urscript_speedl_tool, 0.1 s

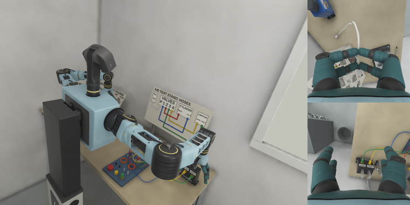R 306 637 672, -1 100 0, -86 0 50, 112, tips 19 -66 131, 19 66 131, -19 66 131, -19 -66 131. L -277 593 1247, -1 100 4, -88 1 -47, 0, tips 19 6 110, 19 -8 110, -19 -7 110, -19 7 110. Base. Camera 856, 6 39 92, 99 -15 0

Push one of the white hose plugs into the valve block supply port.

speedl(in_tool([0.000, 0.000, 0.000, 0.00, 0.00, 0.00]), a=5) # right
rq_move(1) # right
set_thumb([0.000, 0.000, 0.000]) # right
set_index([0.000, 0.000, 0.000]) # right
set_middle([0.000, 0.000, 0.000]) # right
set_ring([0.000, 0.000, 0.000]) # right
speedl(in_tool([-0.002, -0.015, -0.080, 0.04, -0.05, 0.67]), a=5) # left
rq_move(255) # left
set_thumb([0.000, 0.000, 0.000]) # left
set_index([0.000, 0.000, 0.000]) # left
set_middle([0.000, 0.000, 0.000]) # left
set_ring([0.000, 0.000, 0.000]) # left
set_base([0.000, 0.000, 0.00])
